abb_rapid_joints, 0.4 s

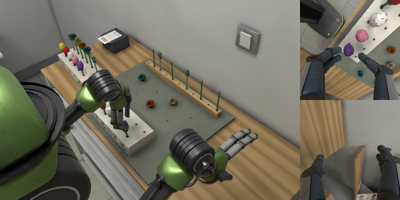R joints 4 -7 137 -3 -108 -4, 521 -258 234, 88 -6 -47, 47 5 88, 126, tips 0 -75 146, 12 74 147, -12 74 147. L joints -28 -8 134 -36 -103 -133, 392 129 159, 0 0 -100, 82 58 0, 40, tips 0 29 145, 12 -29 146, -12 -29 147. Torso joints 704. Base. Camera 103 -487 909, 39 59 -70, 78 -62 -8
T_ROB_R: MoveAbsJ [4.2,-7.3,137.3,-3.0,-107.6,-4.4], vmax, fine, tool0;
T_ROB_R: g_MoveTo 126.1;
T_ROB_R: Set_thumb [0.0,-74.9,145.6];
T_ROB_R: Set_index [11.5,73.7,146.7];
T_ROB_R: Set_middle [-11.5,73.7,146.7];
T_ROB_L: MoveAbsJ [-27.6,-7.6,134.1,-36.0,-102.7,-132.8], vmax, fine, tool0;
T_ROB_L: g_MoveTo 40.3;
T_ROB_L: Set_thumb [0.0,28.9,145.4];
T_ROB_L: Set_index [11.5,-28.6,146.4];
T_ROB_L: Set_middle [-11.5,-28.6,146.7];
Set_torso [704.3];
Set_base [0.0,0.0,0.0];

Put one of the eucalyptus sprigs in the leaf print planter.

T_ROB_R: Set_index [11.5,73.6,146.8];
T_ROB_R: Set_middle [-11.5,73.6,146.8];
T_ROB_L: MoveAbsJ [-15.0,4.3,130.9,-30.8,-104.7,-145.9], vmax, fine, tool0;
T_ROB_L: g_MoveTo 31.5;
T_ROB_L: Set_thumb [0.0,22.6,144.0];
T_ROB_L: Set_index [11.5,-23.9,145.1];
T_ROB_L: Set_middle [-11.5,-22.8,145.4];
